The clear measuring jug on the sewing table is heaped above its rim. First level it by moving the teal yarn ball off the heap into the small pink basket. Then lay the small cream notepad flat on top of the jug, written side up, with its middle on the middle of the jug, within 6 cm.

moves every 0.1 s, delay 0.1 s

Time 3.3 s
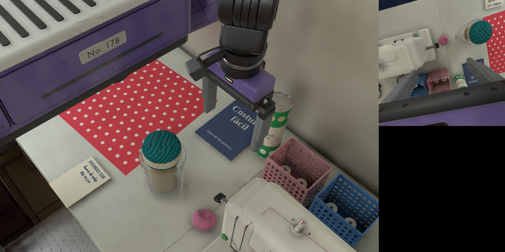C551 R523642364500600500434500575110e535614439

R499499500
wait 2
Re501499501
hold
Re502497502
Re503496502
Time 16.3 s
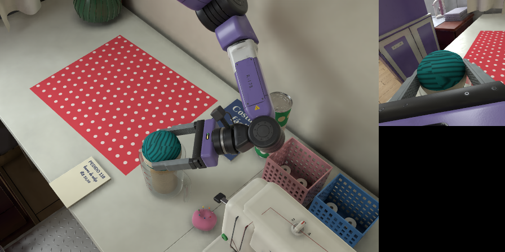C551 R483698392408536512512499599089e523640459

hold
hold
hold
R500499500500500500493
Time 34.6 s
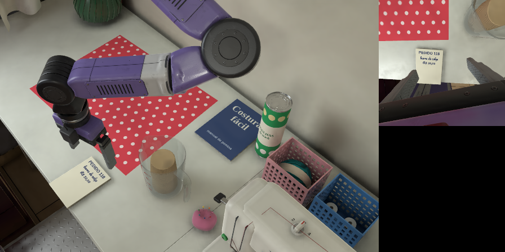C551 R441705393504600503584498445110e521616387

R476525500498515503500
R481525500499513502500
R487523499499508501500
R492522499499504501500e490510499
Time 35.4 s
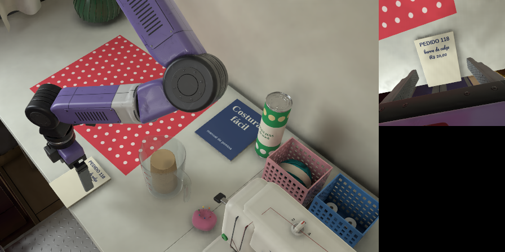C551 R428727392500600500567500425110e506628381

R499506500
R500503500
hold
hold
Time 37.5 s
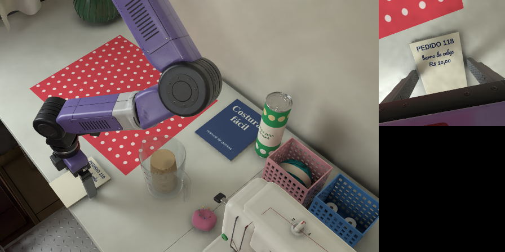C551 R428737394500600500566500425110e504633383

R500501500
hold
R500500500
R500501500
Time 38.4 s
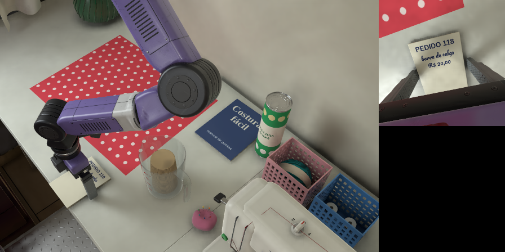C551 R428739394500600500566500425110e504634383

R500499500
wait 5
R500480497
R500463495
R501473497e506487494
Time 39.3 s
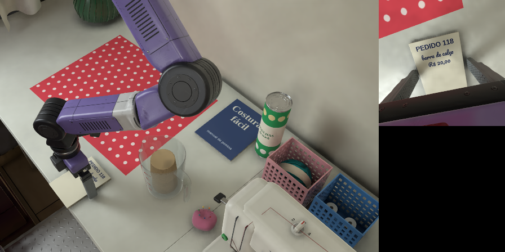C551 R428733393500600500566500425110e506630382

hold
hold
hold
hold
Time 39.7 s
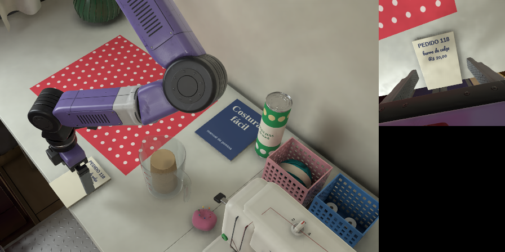C551 R428729392500600500566500425110e506629381

R499500501
R498502503
R498503503
R498503503
R499504503
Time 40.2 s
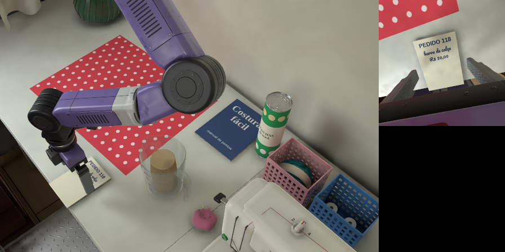C551 R428730393500600500566500425110e506630382

R499505502
R499505500
R500505500
R500505500
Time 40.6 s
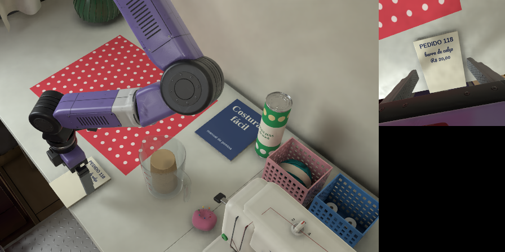C551 R427733394500600500566500425110e505632383

R499505500
R499504500
R499504500
R500505500
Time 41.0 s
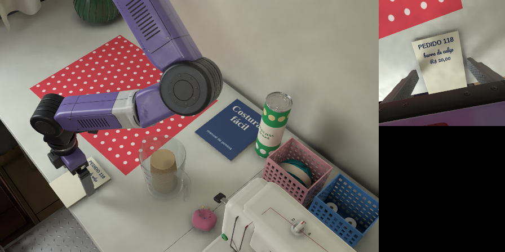C551 R427735394500600500566500425110e504633383

R500505501e498501499
R500504501e498501499
R500503500e499501500
R500503500e500501501
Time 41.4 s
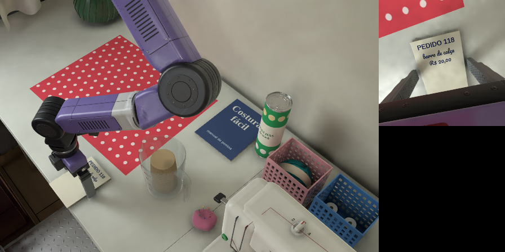C551 R427738394500600500566500425110e504634383

Re500501501
R499501500
R499500500
hold
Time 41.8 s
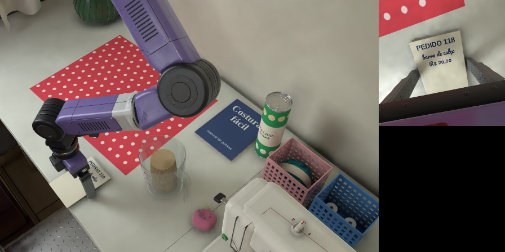C551 R427738394500600500566500425110e503634384

hold
R500499500500500500494
hold
hold
R500499501500500500494
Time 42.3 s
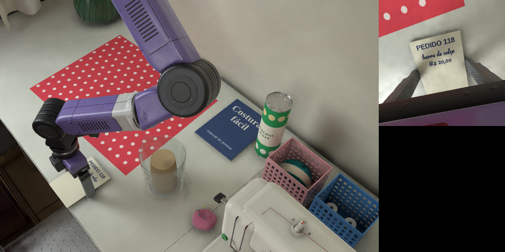C551 R427738394500600500566500425104e504634384

hold
R499499500500500500494
hold
R500499500499500500494
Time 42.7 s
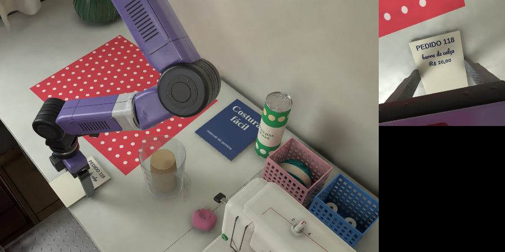C551 R427738394500600500566500425099e504634384

hold
R500500500500500500500
hold
hold
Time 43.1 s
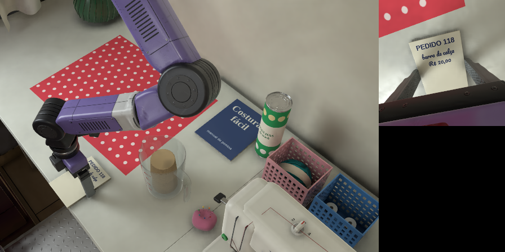C551 R427738394500600500566500425099e504634384

hold
R500498500
R500496500
R500493500
R500491500500499500500
R500488500e503494497
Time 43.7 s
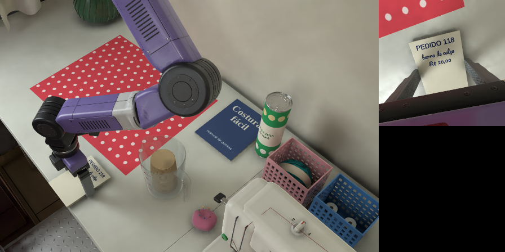C551 R427737394500600499566500425099e504634384

R500484500e503492495
R501481499e504491495
R502479498e506490496
R503476497e507487496
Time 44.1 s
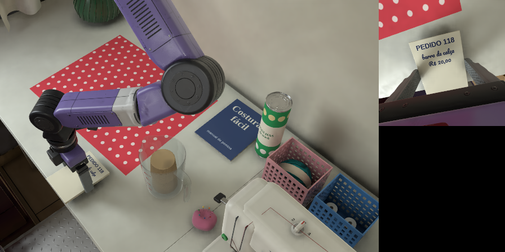C551 R428729393500600499567500425099e507629382

R504474497e508485495
R506473495e510483496
R508473494e511482496
R510474493e512480497
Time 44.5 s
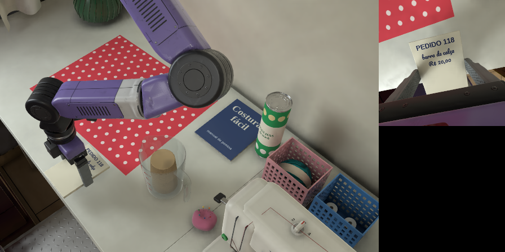C551 R430719392500600499567500425099e510624380

R512475493e514479499
R514476493e515477501
R516478493e516476503
R518479493e518475505
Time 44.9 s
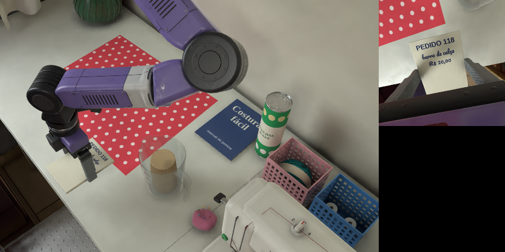C551 R435708389500600500567500425099e516614380

R520481493e519474507
R522483495e519474510
R522485496e519474512
R524486497
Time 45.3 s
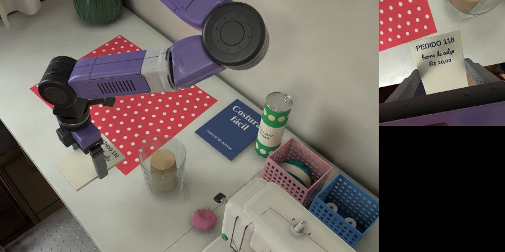C551 R444700386500600499567500425099e524603383

R526488497
R526491499
R525493500
R525494502e516476520
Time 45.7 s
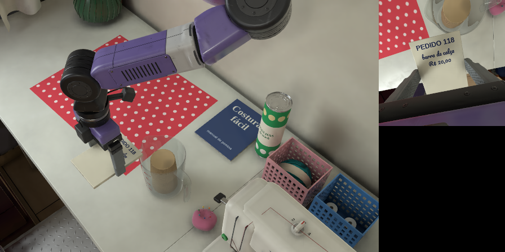C551 R457695384500600500567500425099e535590394

R527496504e514478522
R528498505e514479524
R528499506e512482525
R527500507e513490531
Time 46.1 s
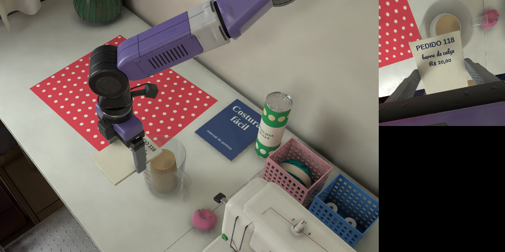C551 R468694385500600500567500425099e539582401

R526501508e514499539
R523502507e510498532
R519503507e507500527
R516503507e506506528
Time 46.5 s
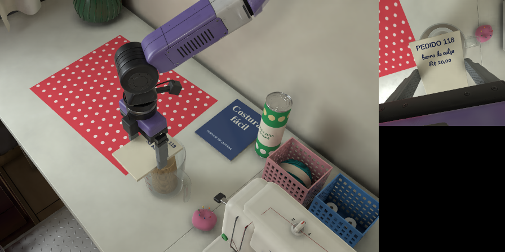C551 R479695388500600500567500425099e545579416

R513504507e506506526
R509503506e504504519
R506503505e502505514
R504502504e501508513
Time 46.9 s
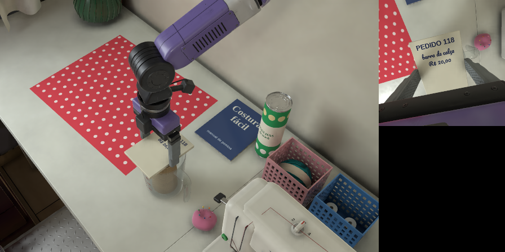C551 R486697391500600499567500425099e547581427

R502501502e502507512
Re501504507
hold
hold
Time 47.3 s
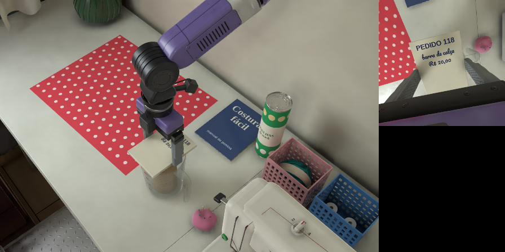C551 R487698392500600500567500425099e548584431

hold
hold
R500500500
R499501499
R499502499
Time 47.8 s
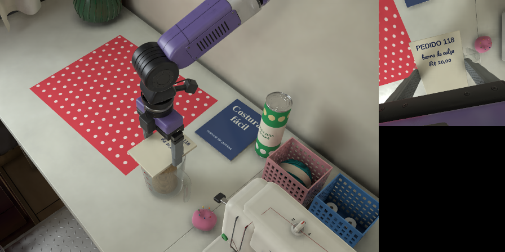C551 R487698392500600500567500425099e548584431

R499503499
R500503500
R500502500
R499501500
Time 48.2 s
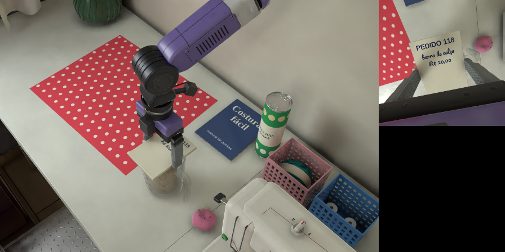C551 R487700392500600500567500425099e548586431

R499501500
R499501501
R499501500
hold
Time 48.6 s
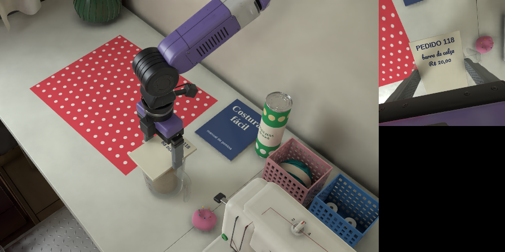C551 R487701392500600500567500425099e547587431

R499500500
R499500500
hold
hold
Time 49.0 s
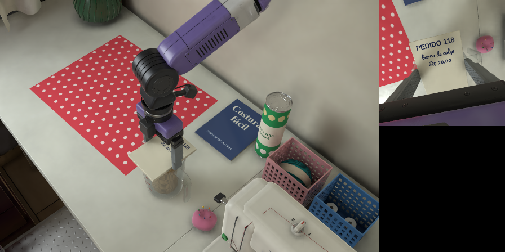C551 R487701392500600500567500425099e547588431

R500500500
hold
R499500500
hold
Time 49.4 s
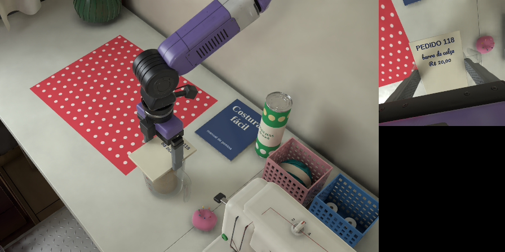C551 R487702392500600500567500425099e547588431

R499500500
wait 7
R500499500500500500514
hold
hold
hold
hold
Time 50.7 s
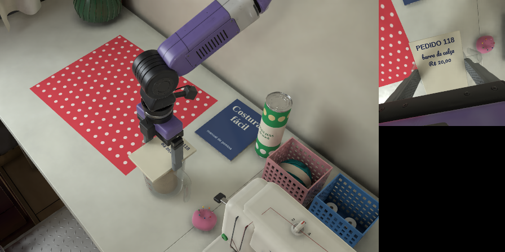C551 R487702392500600500567500425099e547588431

hold
hold
hold
R499497500
R499494500
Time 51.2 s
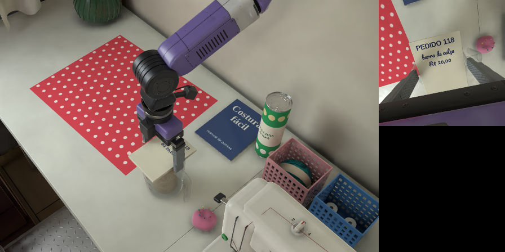C551 R487702392500600500567500425110e547588431

R499490500
R500487501
R500482500
R501478498
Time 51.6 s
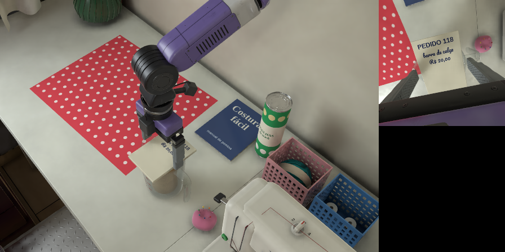C551 R487697392500600500567500425110e548584431

R503476496
R505476494e501473500
R506477492e500472498
R508478490e499473498
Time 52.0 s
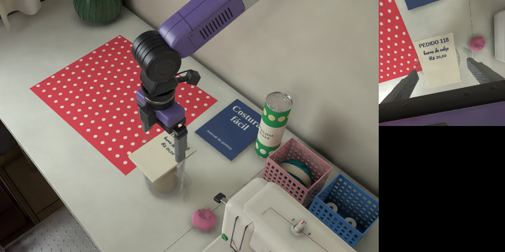C551 R489687390500600500567500425110e548573431

R510479489e498476500
R510481488e498477500
R510482488e498478501
R510483488e497480500
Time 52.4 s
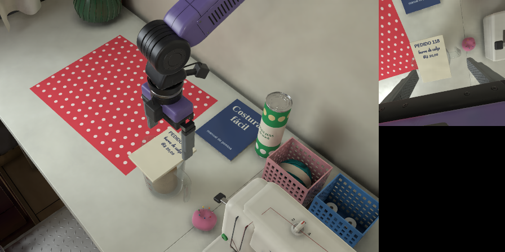C551 R493679385500600500567500425110e547564431

R508486490e498485501
R506489493e498488501
R504492495
R502495497
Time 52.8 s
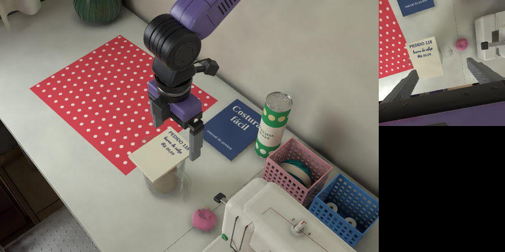C551 R497673380500600500567500425110e546557431

hold
R500499500
R500499500
hold
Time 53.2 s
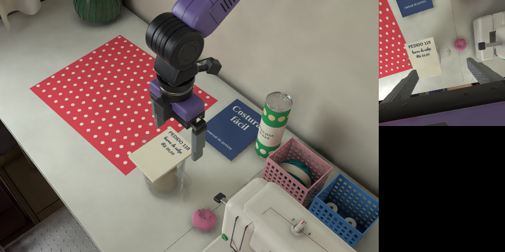C551 R497672380500600500567500425110e546556431

hold
hold
hold
hold
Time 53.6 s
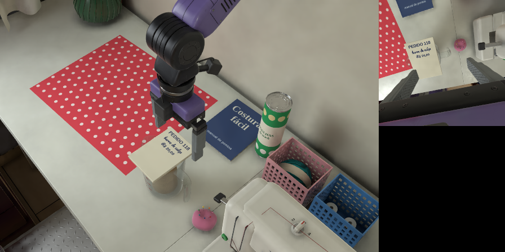C551 R498672380500600500567500425110e546556431

hold
hold
hold
hold
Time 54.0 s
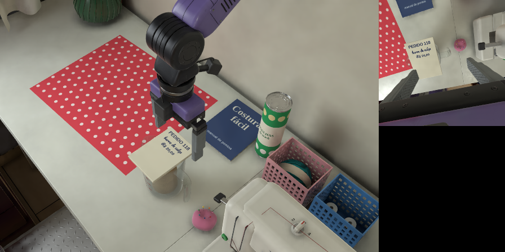C551 R498672380500600500567500425110e546556431

done
